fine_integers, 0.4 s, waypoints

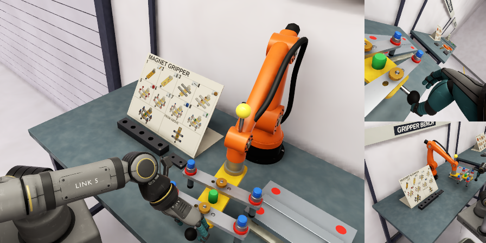R 350 -283 167, 14 7 -99, 41 -91 0, 47, tips 13 10 105, 18 69 105, 3 70 106. Base. Camera 105 -602 782, 45 67 -60, 83 -55 1
34972,-28308,16724,-30281,-6555,-2420,4726,1311,951,10460,1822,6917,10524,347,6957,10564,0,0,0

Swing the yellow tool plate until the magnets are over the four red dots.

35324,-27964,13620,-30281,-6556,-2423,4760,1320,926,10459,1819,6937,10525,351,6964,10560,7,10,-2
